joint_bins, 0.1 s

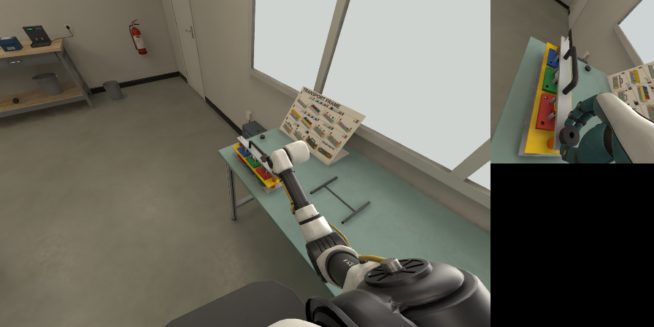R joints 19 19 92 11 -74 14, 535 -371 949, 0 1 -100, 97 -23 0, 23, tips 15 29 124, 24 67 125, 6 67 125, -10 43 56, -22 42 51. Torso joints 453. Base. Head -22 45. Camera 67 -35 1558, 65 -26 -71, -37 -93 0

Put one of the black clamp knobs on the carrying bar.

134 117 117 96 119 167 21 128 128 128 128 128 128 128 128 128 128 128 128 128 128 128 128 128 128 128 128 128
